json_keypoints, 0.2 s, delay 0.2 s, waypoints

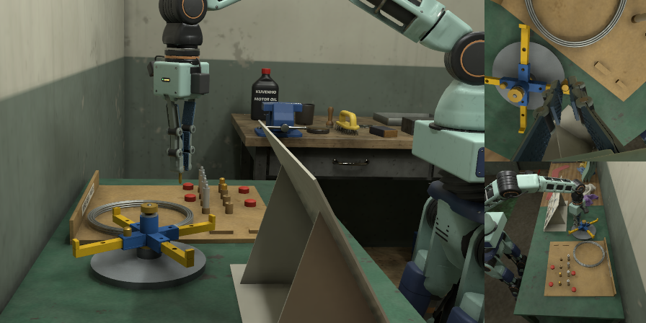R 630 86 1022, 0 0 -100, -59 -81 0, 13. Base. Camera 640 1147 1249, -12 -97 -21, -99 11 4
{"arm": {"points": [630.2, 86.1, 1142.3, 639.7, 99.2, 1022.3, 620.5, 72.8, 1022.3]}, "base": [0.0, 0.0, 0.000]}

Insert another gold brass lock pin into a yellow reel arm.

{"arm": {"points": [649.3, 152.0, 1147.2, 657.2, 163.1, 1027.2, 641.0, 140.6, 1027.2]}, "base": [0.0, 0.1, 0.000]}
